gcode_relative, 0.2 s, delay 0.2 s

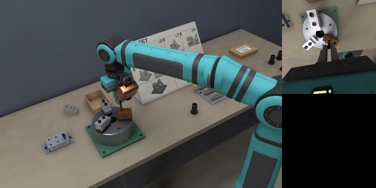R 579 90 188, 0 0 -100, -24 -97 0, 12. Camera -68 611 858, 56 -55 -62, -74 -67 -7

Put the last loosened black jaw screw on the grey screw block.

G91 G1 X35.7 Y35.8 Z2.8 A-0.1 B0.0 C-8.0 S0.0
